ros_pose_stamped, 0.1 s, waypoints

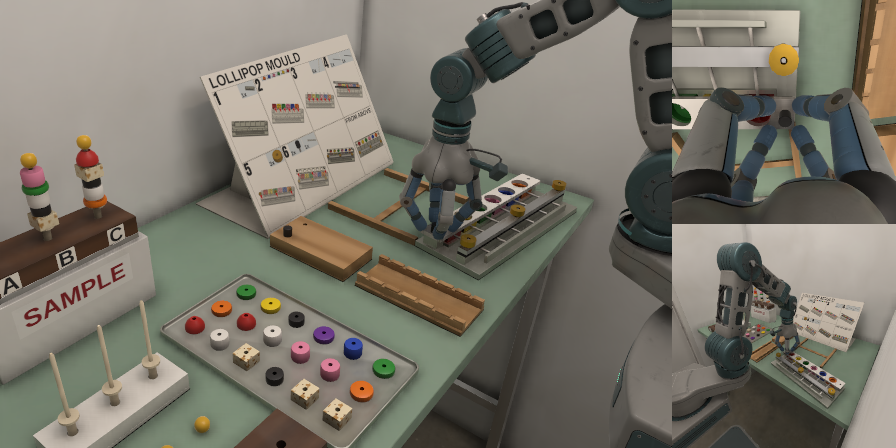R 533 -59 907, 0 0 -100, 79 61 0, 33, tips 0 -26 157, 26 0 158, 0 26 158, -26 0 158. Base. Camera 143 758 1434, 51 -68 -52, -79 -62 4
pose: {position: {x: 0.5325, y: -0.0592, z: 0.9074}, orientation: {x: -0.441, y: -0.898, z: 0.000, w: 0.001}}
gripper: {position: 0.0326}
thumb: {thumb_x: 0.0000, thumb_y: -0.0256, thumb_z: 0.1573}
index: {index_x: 0.0260, index_y: 0.0000, index_z: 0.1577}
middle: {middle_x: 0.0000, middle_y: 0.0260, middle_z: 0.1578}
ring: {ring_x: -0.0255, ring_y: 0.0000, ring_z: 0.1579}
base: {forward: 0.0000, left: 0.0000, turn_left: 0.000}

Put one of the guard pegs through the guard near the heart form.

pose: {position: {x: 0.5324, y: -0.0590, z: 0.9078}, orientation: {x: -0.437, y: -0.900, z: 0.000, w: 0.000}}
gripper: {position: 0.0226}
thumb: {thumb_x: 0.0000, thumb_y: -0.0206, thumb_z: 0.1573}
index: {index_x: 0.0200, index_y: 0.0000, index_z: 0.1577}
middle: {middle_x: 0.0000, middle_y: 0.0209, middle_z: 0.1578}
ring: {ring_x: -0.0205, ring_y: 0.0000, ring_z: 0.1578}
